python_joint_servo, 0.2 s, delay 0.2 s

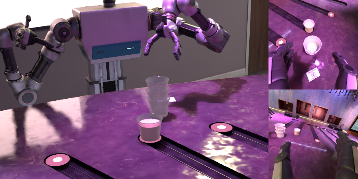R joints -4 30 81 144 -85 86 -117, 327 -427 300, 97 21 -7, 22 -92 33, 126, tips 0 -75 145, 23 74 147, 0 74 147, -23 74 147. L joints 75 28 -44 105 -113 90 -69, 583 49 247, 50 -46 -73, -67 -74 1, 112, tips 0 66 145, 23 -64 147, 0 -64 147, -23 -64 147. Torso joints 755. Camera 2099 -623 673, -89 32 -33, 35 93 -5
right.servo_j([-0.064, 0.532, 1.407, 2.507, -1.491, 1.504, -2.040])
right.gripper.move(0.126)
right.move_thumb(0.000, -0.075, 0.145)
right.move_index(0.023, 0.074, 0.147)
right.move_middle(0.000, 0.074, 0.147)
right.move_ring(-0.023, 0.074, 0.147)
left.servo_j([1.301, 0.494, -0.776, 1.840, -1.969, 1.577, -1.205])
left.gripper.move(0.112)
left.move_thumb(0.000, 0.066, 0.145)
left.move_index(0.023, -0.064, 0.147)
left.move_middle(0.000, -0.064, 0.147)
left.move_ring(-0.023, -0.064, 0.147)
torso.move(0.755)

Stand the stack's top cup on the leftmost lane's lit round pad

right.servo_j([-0.063, 0.532, 1.407, 2.506, -1.490, 1.504, -2.041])
left.servo_j([1.412, 0.325, -0.896, 1.603, -2.041, 1.745, -1.044])
left.move_thumb(0.000, 0.066, 0.144)
left.move_index(0.023, -0.064, 0.146)
left.move_middle(0.000, -0.064, 0.146)
left.move_ring(-0.023, -0.064, 0.146)
